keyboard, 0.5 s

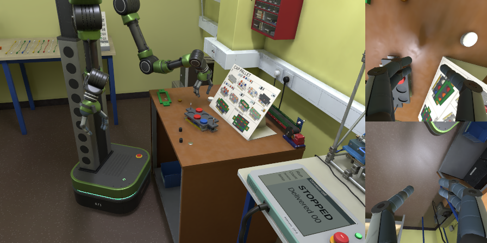R -367 710 1117, 15 99 -4, 74 -9 67, 50, tips 0 -34 146, 12 33 146, -12 33 146. L 151 723 1594, -3 100 -2, 83 3 55, 57, tips 0 38 146, 12 -36 146, -12 -37 147. Base. Camera 826, 2 50 86, 100 -4 0

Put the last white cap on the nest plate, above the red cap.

L> d49 f29 w76 q2 x1
